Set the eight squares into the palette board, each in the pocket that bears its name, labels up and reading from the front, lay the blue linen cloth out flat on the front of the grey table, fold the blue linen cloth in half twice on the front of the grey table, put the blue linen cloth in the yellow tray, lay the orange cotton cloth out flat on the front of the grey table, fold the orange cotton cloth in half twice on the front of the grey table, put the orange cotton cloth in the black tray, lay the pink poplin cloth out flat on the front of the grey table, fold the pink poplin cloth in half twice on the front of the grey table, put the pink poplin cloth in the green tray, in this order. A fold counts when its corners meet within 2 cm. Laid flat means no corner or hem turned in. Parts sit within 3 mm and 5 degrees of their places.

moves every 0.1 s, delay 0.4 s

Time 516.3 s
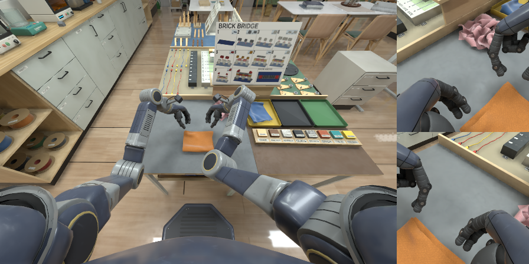C555 R514639362468588464466524591030t515524624i524569625m506569625r490540566l478539560e514606288 L481639360532588464465476409030t515476624i524431625m506430625r490460566l479461560e435619286 E500554

R497500489506490496500 L491494494505501508500
R497500487507487495500 L489493492505500509500
R497500486507486495500 L488492491505500509500
R497500486507486495500 L488491491506501510500
R497501486507486494500 L488492491506501510500
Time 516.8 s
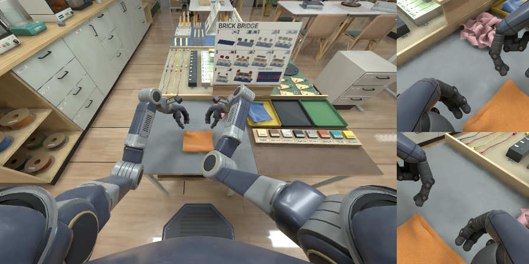C555 R514639360473590465459523588030t515524624i524569625m506569625r490540566l478539560e514607287 L478637359528590467466477409030t515476624i524431625m506430625r490460566l479461560e434619285 E500554

R496501486507486494500 L487493490506500510500
R496501486507486495500 L486493489506500510500
R496500486507486495500 L485493488506501510500e493502492
R496501486507486494500 L485494487505501509500
R496502487507485494500 L485495486505499505500
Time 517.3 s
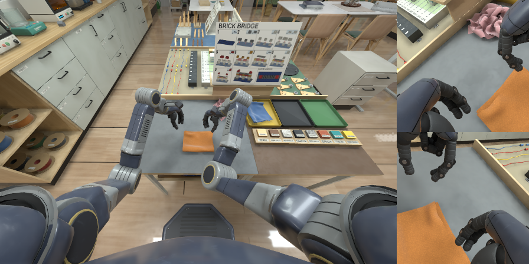C555 R513640353491596473440517578030t515524624i524569625m506569625r490540566l478539560e515613280 L471634355511597477469482407030t515476624i524431625m506430625r490460566l479461560e432621282 E500554

R497502487506486495500 L484495485504498501500
R497503485505486498500e502507489 L483495485504497499500
R498504484504485501500 L482495485503497499500
R498506483503484503500 L482495485503498499500
R498507483502484504500 L483494485503498499500
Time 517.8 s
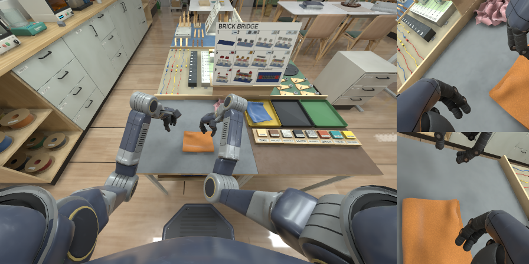C555 R511641347507599486422515561030t515524624i524569625m506569625r490540566l478539560e516618273 L462631349496599488471487405030t515476624i524431625m506430625r490460566l479461560e430624276 E500554

R499508484502484505500 L483495484503498499500
R499508485502484506500 L482495484503498500500
R499508486501485505500 L483496486503498500500
R499507487500487504500 L486496488503498499500
R499506490500490504500 L490497490
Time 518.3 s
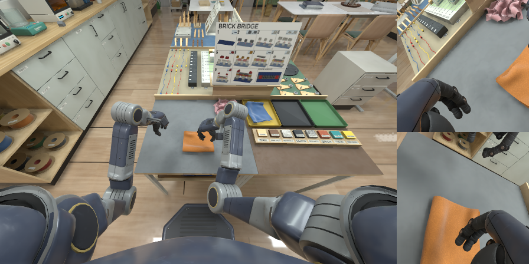C555 R509644339509600496408510537030t515524624i524569625m506569625r490540566l478539560e519623267 L452628342499600495476495403030t515476624i524431625m506430625r490460566l479461560e430628266 E500554

R499504493501493503500 L493498492501499500500
R500502496 L496499496
hold
hold
R500499499
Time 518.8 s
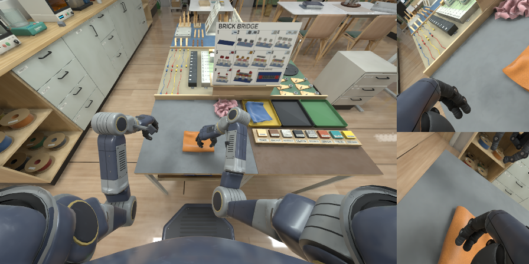C555 R508648332500600499401500512030t515524624i524569625m506569625r490540566l478539560e523625264 L444626335500600500479500402030t515476624i524431625m506430625r490460566l479461560e432631258 E500554

R500500499
R501504499
R502509499
R502510499 L500499499
R501509499
R501507501
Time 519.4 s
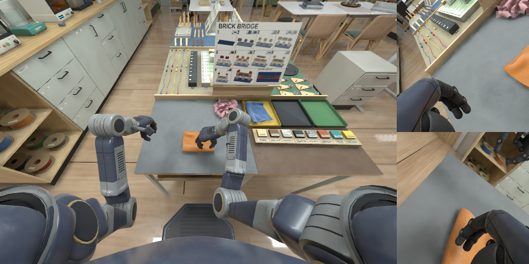C555 R508649332499600500400499509030t515524624i524569625m506569625r490540566l478539560e524626264 L443626334500600501480501402030t515476624i524431625m506430625r490460566l479461560e432631257 E500554

R501504502
R501502502
R501502502
R501501503
R501500503
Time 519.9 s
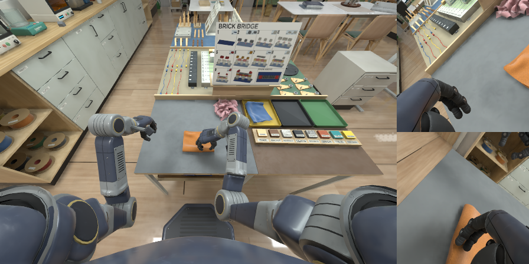C555 R508654332499600500400499510030t515524624i524569625m506569625r490540566l478539560e525627262 L443626334500600501480501402030t515476624i524431625m506430625r490460566l479461560e432631257 E500554

R501500502e495497504
R501500502
hold
hold
hold
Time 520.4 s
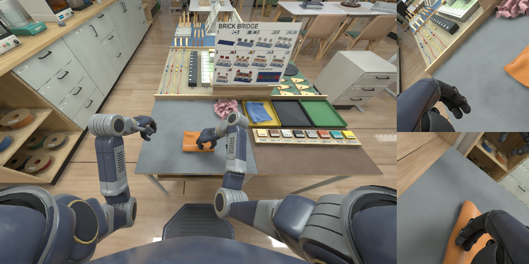C555 R508655334499600500400499510030t515524624i524569625m506569625r490540566l478539560e525626264 L443626334500600501480501402030t515476624i524431625m506430625r490460566l479461560e432631257 E500554

hold
hold
R501499498
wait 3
R500502499
R500503500
